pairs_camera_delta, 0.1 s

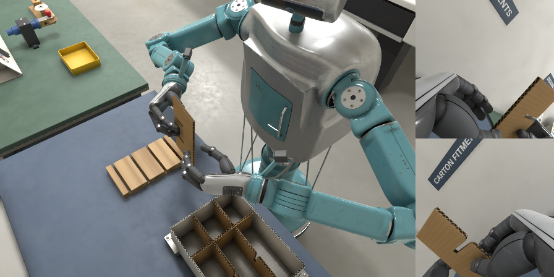R -68 -26 731, 52 72 -46, -85 40 -34, 2, tips 16 38 124, 21 55 125, 5 55 125. L -24 32 692, -52 -62 58, 85 -40 34, 26, tips 15 -27 124, 21 -68 125, 4 -68 125. Base. Camera 811, 0 -64 -77

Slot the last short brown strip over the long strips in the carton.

R: position x=+0 y=+0 z=+0 grip=-2 thumb thumb_x=+1 thumb_y=+10 thumb_z=-3 index index_x=-1 index_y=-7 index_z=-3 middle middle_x=+0 middle_y=-3 middle_z=-2 | L: position x=-14 y=-19 z=+10 rotation rx=+0.0 ry=-0.4 rz=-0.4 grip=-4 thumb thumb_x=+0 thumb_y=-4 thumb_z=+0 index index_x=+0 index_y=+2 index_z=+0 middle middle_x=+0 middle_y=+2 middle_z=+0 | base forward=+0 left=+0 turn_left=+0.0
